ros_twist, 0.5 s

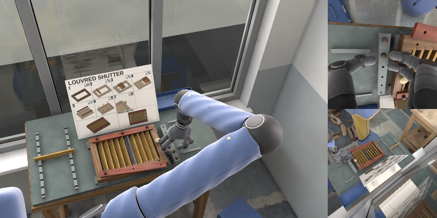R 338 -764 52, 6 12 -99, 34 93 14, 28, tips 0 -26 159, 15 26 160, -15 23 160. Base. Camera -363 -110 1386, 52 -43 -74, -61 -79 3

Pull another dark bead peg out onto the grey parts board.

twist: {linear: {x: 0.004, y: 0.004, z: 0.042}, angular: {x: 0.00, y: 0.00, z: 0.00}}
gripper: {position: 0.028}
thumb: {thumb_x: 0.000, thumb_y: 0.000, thumb_z: 0.000}
index: {index_x: 0.000, index_y: 0.000, index_z: 0.000}
middle: {middle_x: 0.000, middle_y: 0.000, middle_z: 0.000}
cmd_vel: {linear: {x: 0.000, y: 0.000}, angular: {z: 0.000}}
